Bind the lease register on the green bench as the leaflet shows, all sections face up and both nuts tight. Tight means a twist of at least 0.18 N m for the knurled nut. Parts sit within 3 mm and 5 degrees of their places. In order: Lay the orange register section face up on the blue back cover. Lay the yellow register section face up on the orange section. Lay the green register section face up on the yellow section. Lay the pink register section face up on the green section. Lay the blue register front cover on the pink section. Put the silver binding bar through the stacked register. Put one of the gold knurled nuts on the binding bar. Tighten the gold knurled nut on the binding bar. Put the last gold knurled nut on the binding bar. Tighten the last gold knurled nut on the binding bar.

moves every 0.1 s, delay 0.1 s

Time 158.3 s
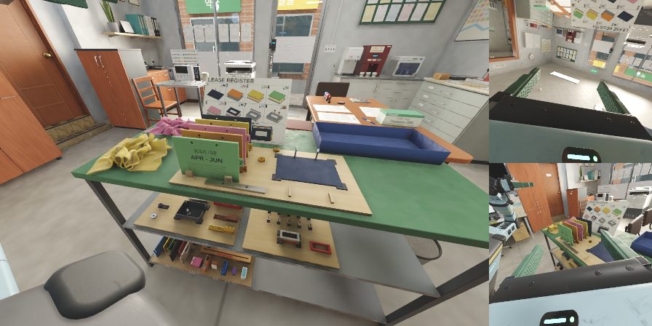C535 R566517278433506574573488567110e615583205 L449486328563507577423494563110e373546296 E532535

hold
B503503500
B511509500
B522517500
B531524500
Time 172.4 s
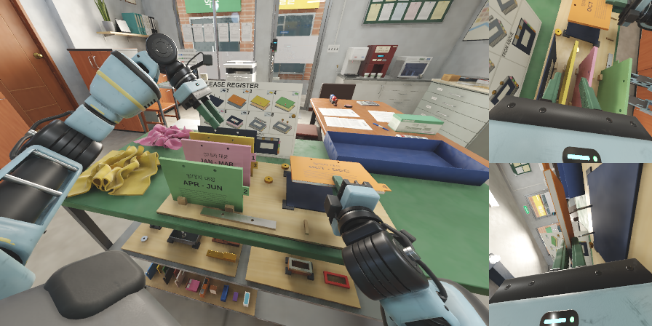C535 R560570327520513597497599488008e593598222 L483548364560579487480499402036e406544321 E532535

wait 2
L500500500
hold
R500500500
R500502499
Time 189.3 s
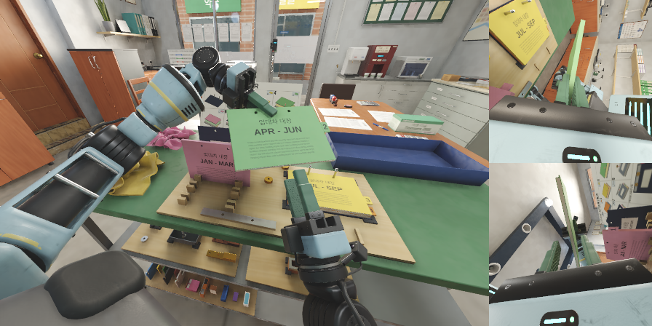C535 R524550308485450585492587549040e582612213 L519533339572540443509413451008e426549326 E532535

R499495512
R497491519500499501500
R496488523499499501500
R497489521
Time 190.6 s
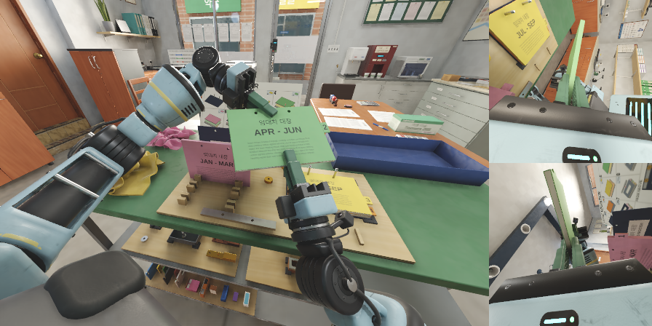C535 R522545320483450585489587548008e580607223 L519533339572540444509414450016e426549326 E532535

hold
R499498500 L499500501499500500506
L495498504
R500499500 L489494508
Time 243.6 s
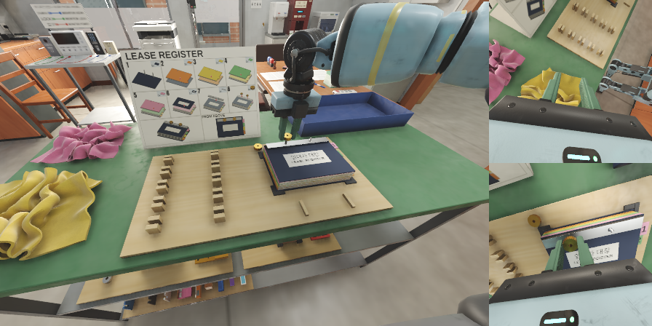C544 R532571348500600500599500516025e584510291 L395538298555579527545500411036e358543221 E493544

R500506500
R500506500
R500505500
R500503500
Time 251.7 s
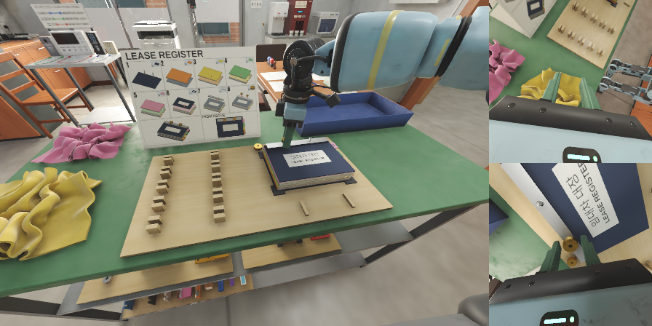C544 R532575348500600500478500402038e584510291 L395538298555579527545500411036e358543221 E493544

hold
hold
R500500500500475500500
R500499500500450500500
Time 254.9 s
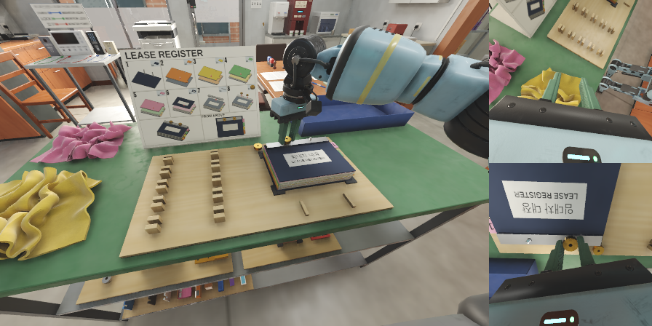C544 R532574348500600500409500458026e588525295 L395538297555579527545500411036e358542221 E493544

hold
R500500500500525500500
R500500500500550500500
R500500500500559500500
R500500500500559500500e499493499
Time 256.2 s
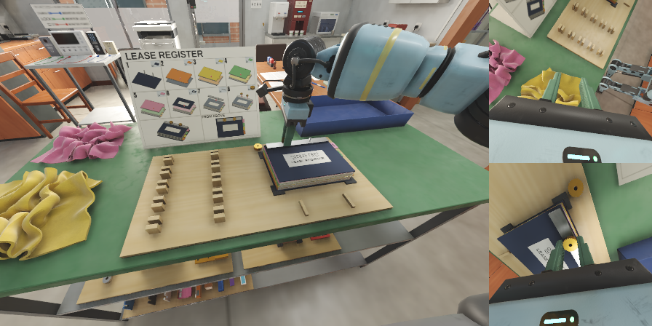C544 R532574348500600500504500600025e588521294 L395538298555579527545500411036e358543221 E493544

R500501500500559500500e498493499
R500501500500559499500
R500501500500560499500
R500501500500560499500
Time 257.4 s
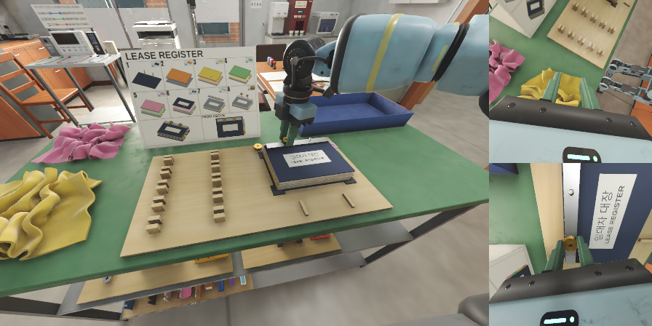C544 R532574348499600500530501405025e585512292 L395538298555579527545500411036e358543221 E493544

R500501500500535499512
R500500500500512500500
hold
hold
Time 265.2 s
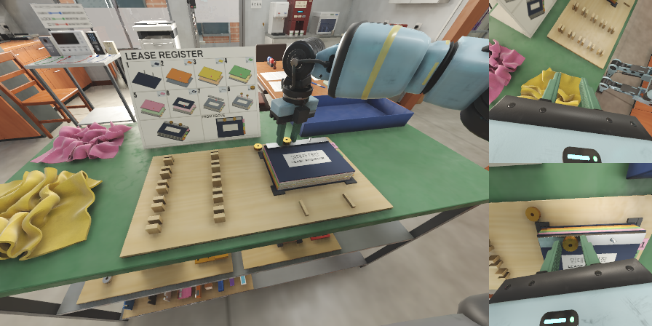C544 R532575348500600500589500545037e587519294 L395538297555579527545500411036e358543221 E493544

R500500500500440501500
R500500500500440500500
R500501500500441500500
R500500500500440501500
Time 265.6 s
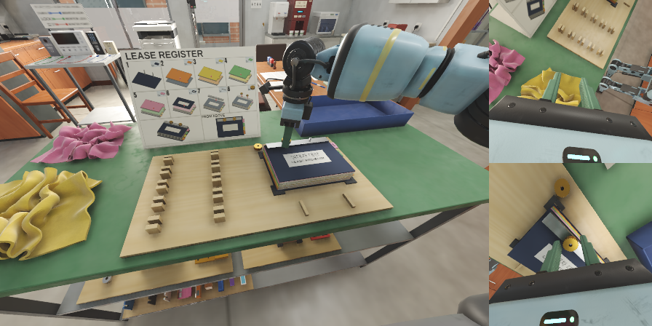C544 R532575348500600500531500595037e588521294 L395538297555579527545500411036e358543221 E493544

R500500500500440501500e502503500
R500500500500440500500
R500500500500441500500
R500500500500441500500
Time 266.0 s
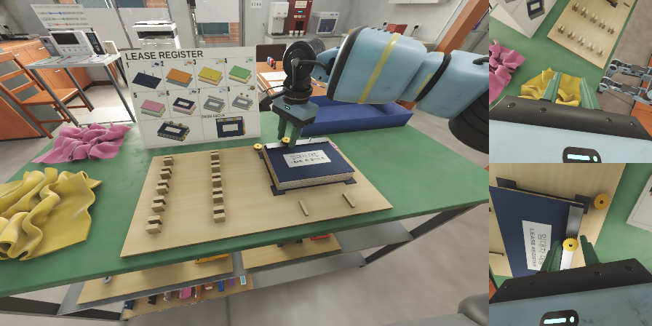C544 R532575348500600500436500577037e588523295 L395538298555579527545500411036e358543221 E493544

R500500500500440500500
R500500500500440500500e499501501
R500500500500441500500
R500499500500445501463
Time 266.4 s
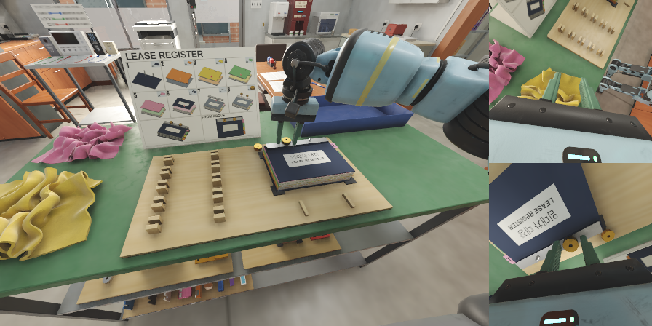C544 R532575348500600500400500498037e588526295 L395539298555579527545500411036e358543221 E493544

R500501500499465500500
R500500500500487500500
hold
R500501500500500500500
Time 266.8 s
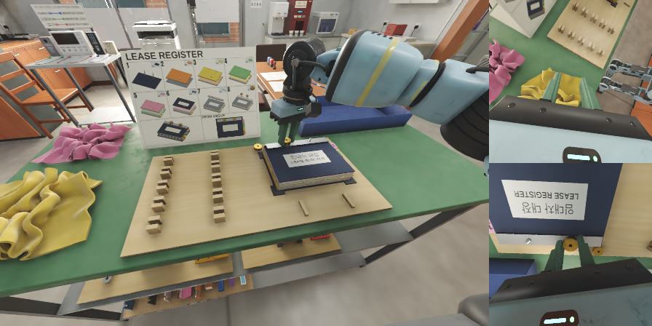C544 R532575348500600500410500457026e589527295 L395539298555579527545500411036e358543221 E493544

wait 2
R500501500500525500500
R500501500500550500500
R500501500500559499500e498493499
R500501500500559499500
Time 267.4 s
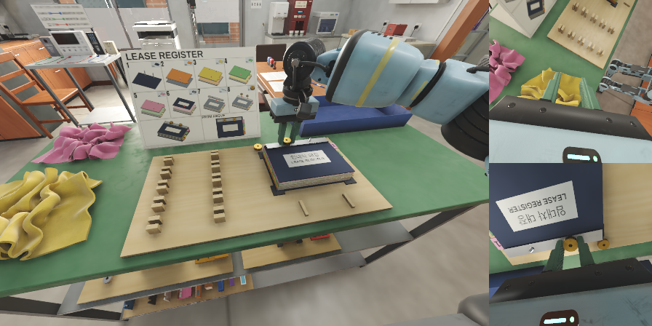C544 R532575348500600500400500492026e589527295 L395539298555579527545500411036e358543221 E493544

R500501500500559500500
R500501500500560500500
R500501500499560499500
R500501500499560499500e497493499
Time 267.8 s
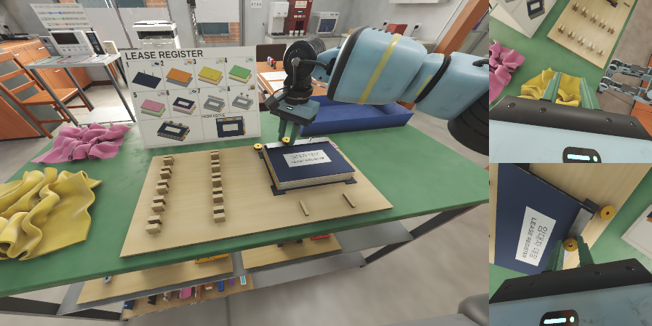C544 R532575348500600500431499573025e589524295 L395538297555579527545500411036e358543221 E493544

R500501500500560499500
R500501500500560499500
R500501500500559500500
R500501500500559499500e498492498
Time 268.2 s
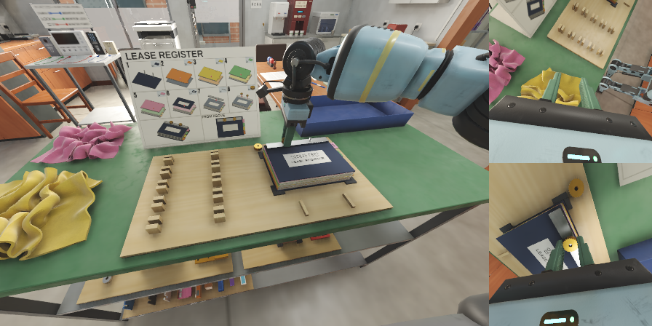C544 R532575348500600500514500599025e588522294 L395538298555579527545500411036e358543221 E493544

R500501500500560499500
R500501500500560499500
R500501499500560499500
R500501499500559499500
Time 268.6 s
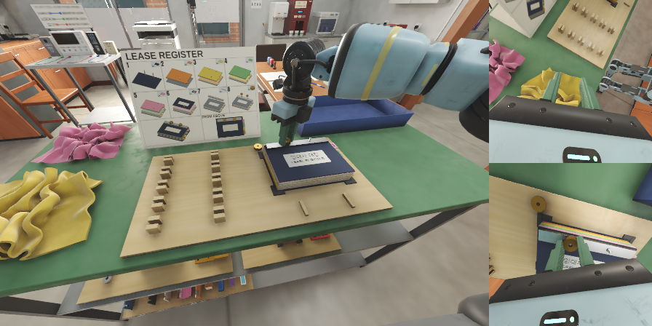C544 R532575348500600500586500551025e587519294 L395539298555579527545500411036e358543221 E493544

R500501499499559499500e496491498
R500501499499560499500
R500501499499560499500
R500501499499560499500
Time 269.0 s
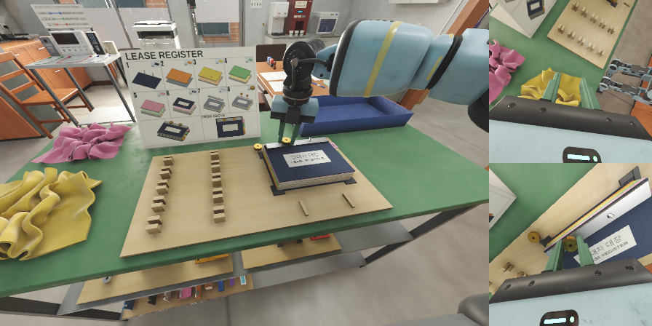C544 R532575348499600500594501465025e587516293 L395539298555579527545500411036e358543221 E493544

R500501499499560499500
R500501499499559499500
R500501499499559499500e494491498
R500501500499556499514
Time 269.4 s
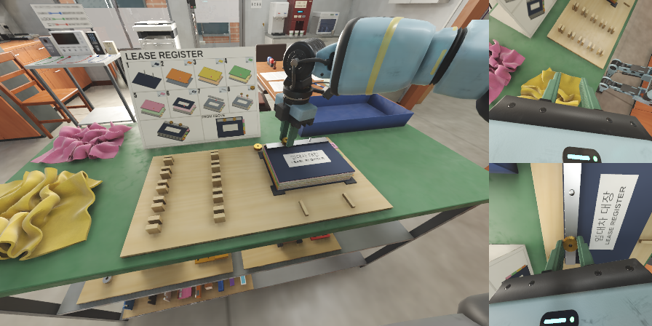C544 R532575348499600501531501405025e586513292 L395539298555579527545500411036e358543221 E493544

R500501500499535499512
R500500500500513500500
hold
hold
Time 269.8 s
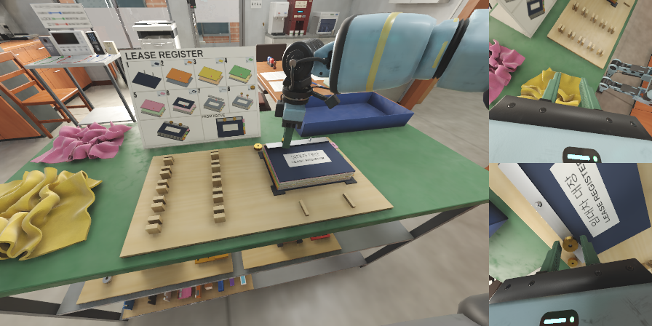C544 R532575348500600500478500402037e584510291 L395538297555579527545500411036e358543221 E493544

hold
hold
R500500500500475500500
R500500500500450500500
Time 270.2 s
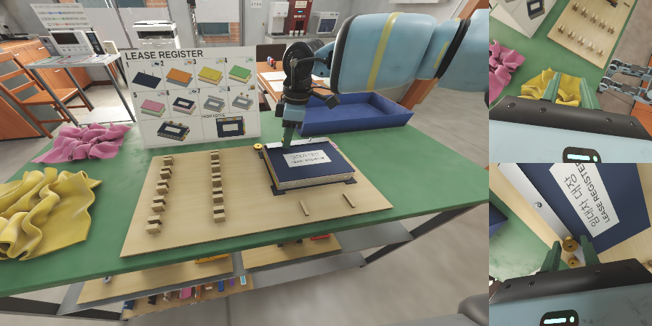C544 R532575348500600500478500403037e584510292 L395538297555579527545500411036e358543221 E493544

R500500500499441500500e502507502
R500499501500440500500
R499500500500440501500
R500500500500440501500
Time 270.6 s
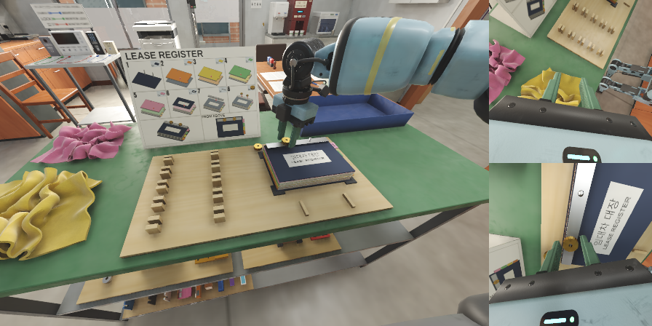C544 R532575348500600500565500424037e585514293 L395538298555579527545500411036e358543221 E493544

R500500500500440500500
R500500500500440500500e501504501
R500500500500441501500
R500500500500441501500
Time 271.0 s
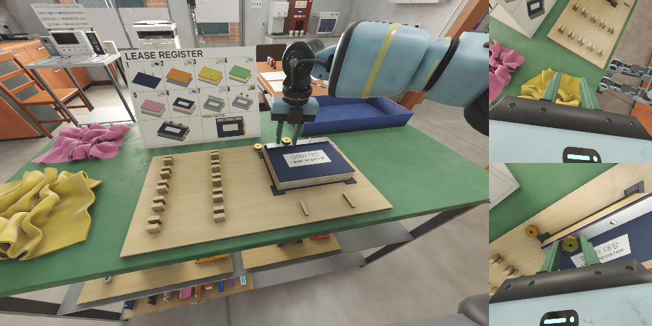C544 R532575348500600500600500503037e587517293 L395538298555579527545500411036e358543221 E493544

R500500500500440500500
R500500500500440500500
R500500500500440500500e502504500
R500500500500440501500
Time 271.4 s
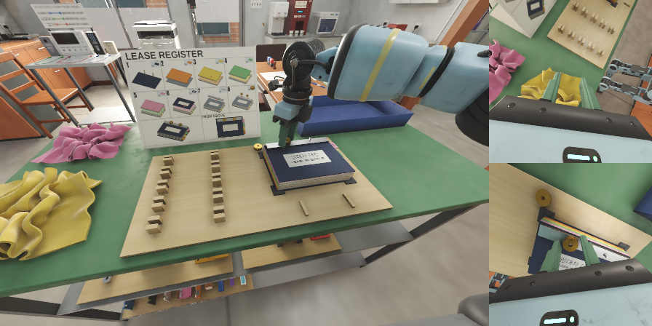C544 R532575348500600500560500580037e588521294 L395538298555579527545500411036e358543221 E493544

R500500500500441501500
R500500500500441500500
R500500500500440500500e500504501
R500500500500440500500
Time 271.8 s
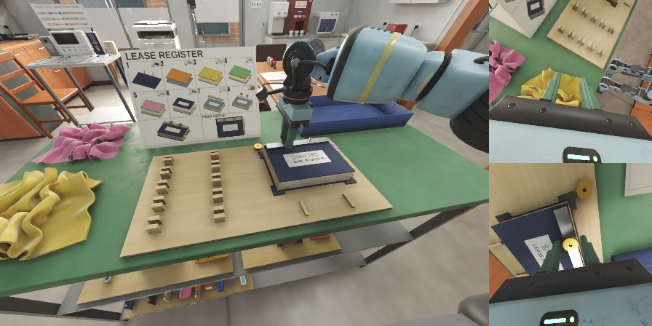C544 R532575348500600500486500599037e588523295 L395539298555579527545500411036e358543221 E493544

R500500500500441501500
R500500500500440500500
R500500500500440500500e499502501
R500500500499441500500
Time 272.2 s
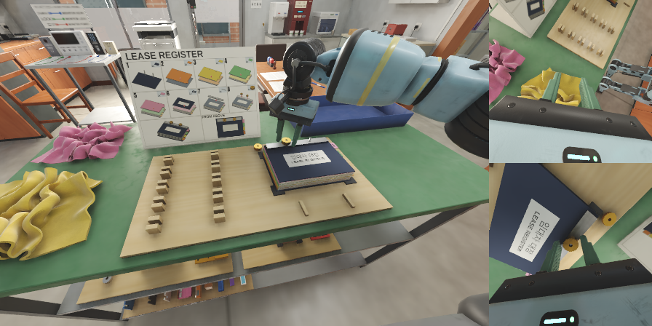C544 R532575348500600500409500541037e589525295 L395539298555579527545500411036e358543221 E493544

R500499500500442500500
R500500500500445500463
R500500500500464500500
hold
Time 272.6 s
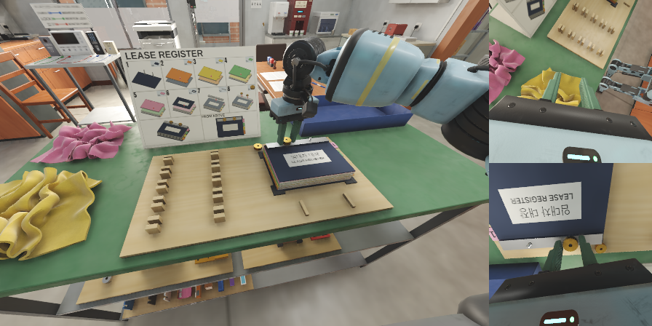C544 R532575348500600500408500461028e589526295 L395538297555579527545500411036e358543221 E493544

R500500500500498500500
hold
hold
R500500500500525500500e500496499
R499500500500550500500
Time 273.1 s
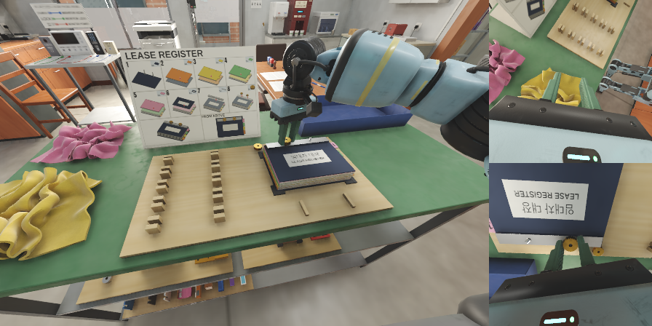C544 R532575348500600500410500457027e589527295 L395538297555579527545500411036e358543221 E493544

R500500500500559500500
R500500500500559500500
R500500500500559500500e500495499
R500500500500560499500
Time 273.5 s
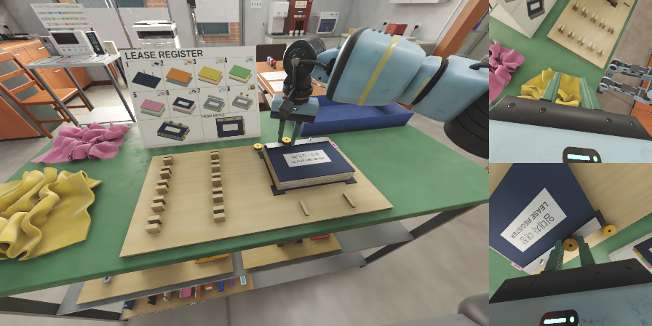C544 R532575347500600500406500535027e589525295 L395538297555579527545500411036e358543221 E493544

R500501500500560499500
R500501500500560499500e498494499
R500501500500560499500
R500501500500559500500
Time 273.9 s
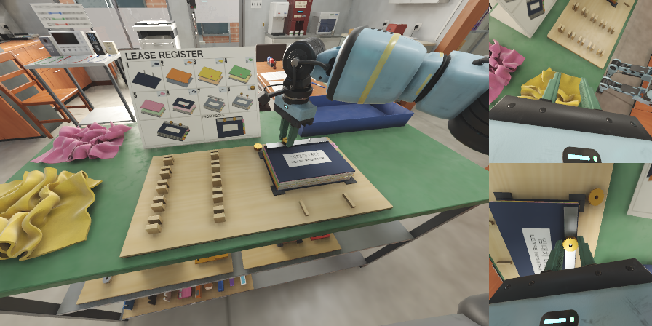C544 R532575348500600500469500595027e588523295 L395538298555579527545500411036e358543221 E493544

R500501500500559500500e499492498
R500501500500560500500
R500501500499560499500
R500501499499560499500
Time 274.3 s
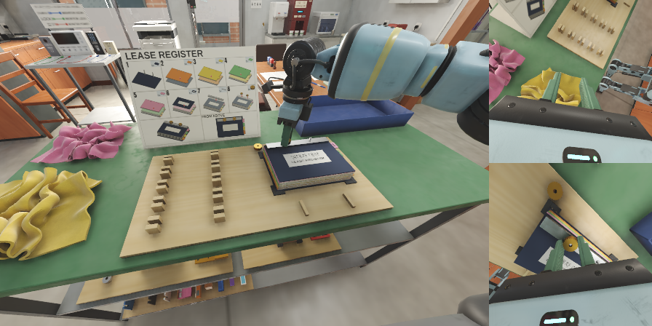C544 R532575348499600500555500584027e588520294 L395538297555579527545500411036e358543221 E493544

R500501499500560500500
R500501499500560500500
R500501499500560499500e497491498
R500501500500557499500
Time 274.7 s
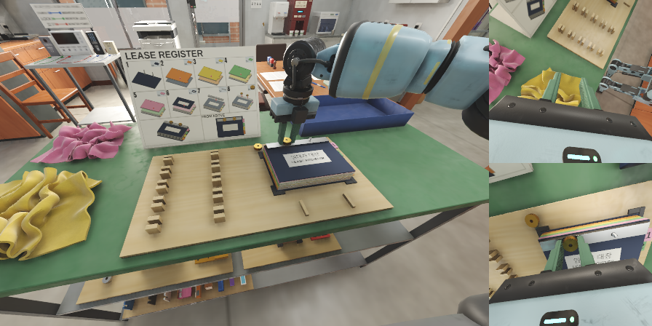C544 R532575348499600500598501521027e587518293 L395538297555579527545500411036e358543221 E493544

R500500501500543500500
R500500500500529500500
R500500500500522500500
R500500500500520500500
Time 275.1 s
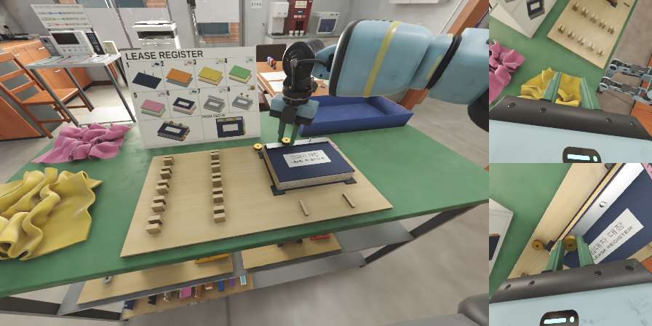C544 R532575348500600500587500451025e586516293 L395539298555579527545500411036e358543221 E493544

R500500500500520500500
R500500500500521500500
R501500500500521500500
R501500500500521500500
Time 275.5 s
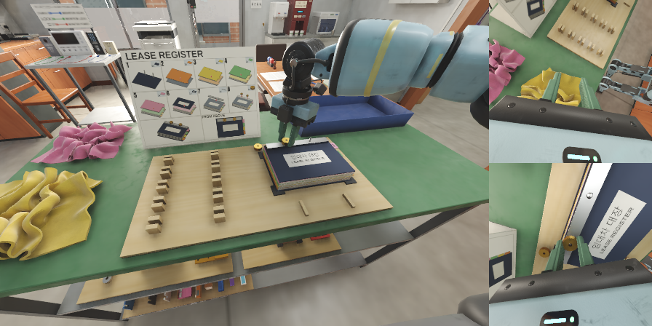C544 R532575348500600500566500425025e586515293 L395539298555579527545500411036e358543221 E493544

R501500500500521500500
R500500500500497500500
hold
hold
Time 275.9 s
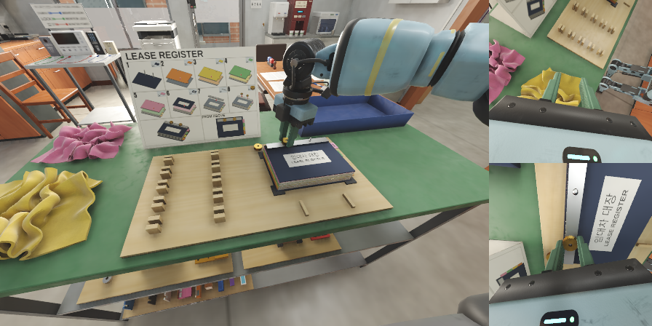C544 R532575348499600500547500412025e586515293 L395539298555579527545500411036e358543221 E493544

hold
hold
R500500500500507500500
R500500500500513500500
R500500500500511500500
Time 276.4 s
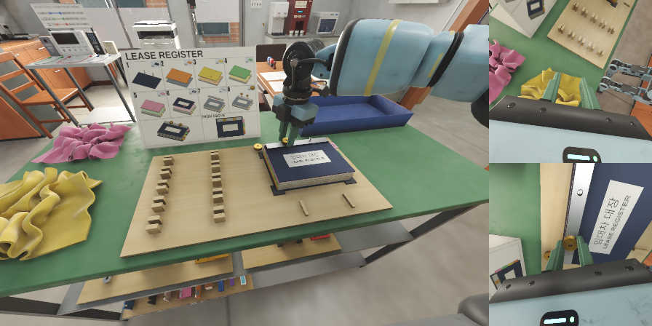C544 R532575348499600500552500415025e586515293 L395539298555579527545500411036e358543221 E493544

hold
hold
R500500500500502500519
hold
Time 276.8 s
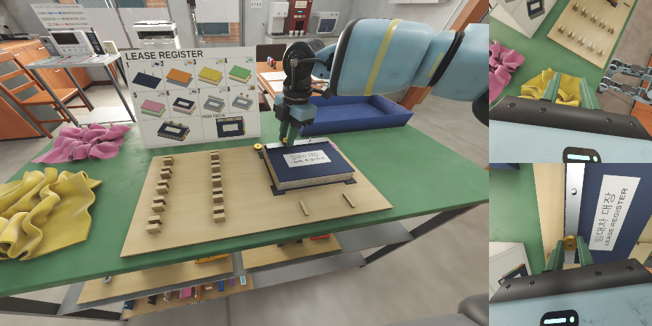C544 R532575348499600500545500411025e586515293 L395539298555579527545500411036e358543221 E493544

hold
hold
R500499500
R500496500
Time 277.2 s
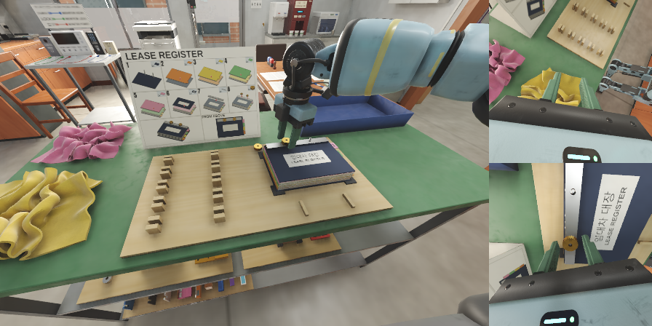C544 R532575348499600500544500410044e586515293 L395539298555579527545500411036e358543221 E493544

R500492500
R500487500500499500500
R498483501500497500500
R493485503500488500500
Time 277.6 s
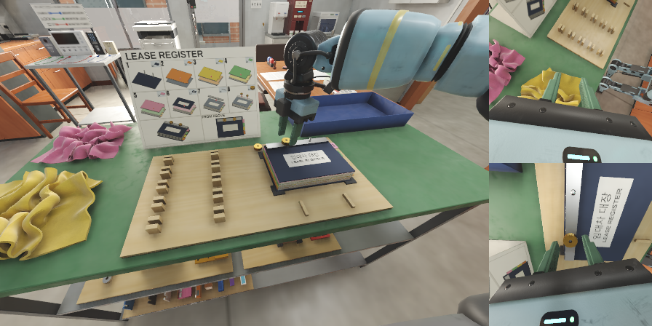C544 R532571348499600500545501410044e586513292 L395539298555579527545500411036e358543221 E493544

R487490505500477500500
R479496508500464500500
R473501510500454500500
R470505511500449500500
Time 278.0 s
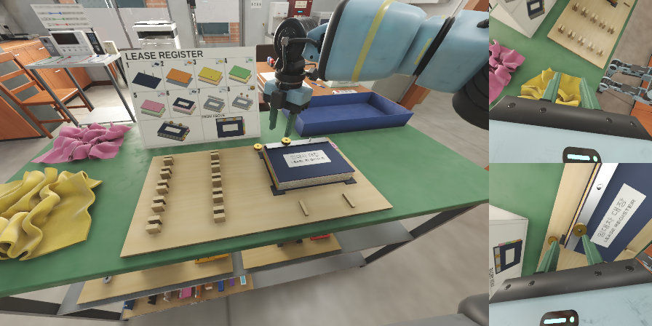C544 R526567350499600500571501430044e580514294 L395538298555579527545500411036e358543221 E493544

R471506512500450500500e466510505
R476509510501457500500
R481513507501468500500
R489513504500481500500
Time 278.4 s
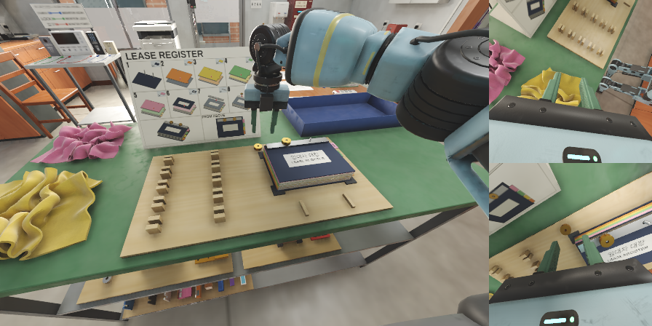C544 R513571355500600500600500499044e566518297 L395539298555579527545500411036e358543221 E493544

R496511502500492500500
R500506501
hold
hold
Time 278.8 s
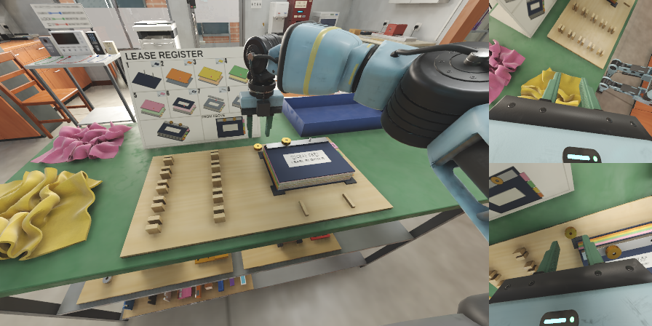C544 R511574355500600500599500511044e562522298 L395538298555579527545500411036e358543221 E493544

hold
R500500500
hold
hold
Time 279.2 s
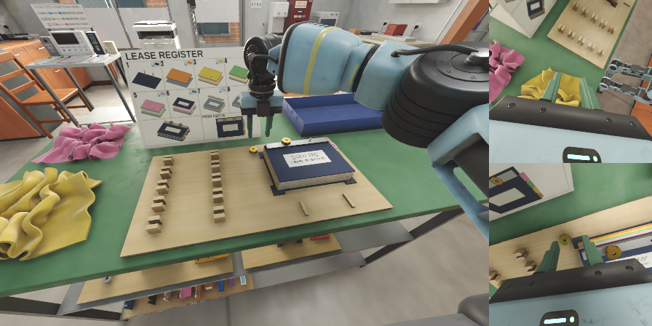C544 R511574355500600500599500511044e562522298 L395538298555579527545500411036e358543221 E493544

hold
hold
R495500495
R490500489
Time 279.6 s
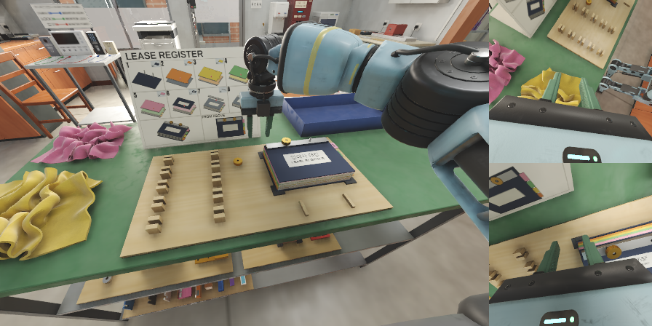C544 R511574355500600500599500511044e562522298 L395539298555579527545500411036e358543221 E493544

R482500481
R477500475
R474500471
R474499472
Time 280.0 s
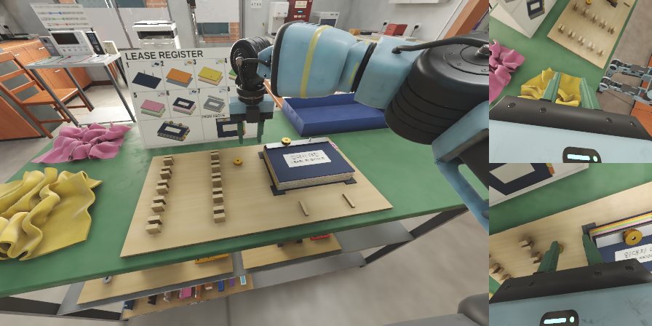C544 R503574346500600500599500511044e562520297 L395539298555579527545500411036e358543221 E493544

R480500478
R487500486
R494500493
hold
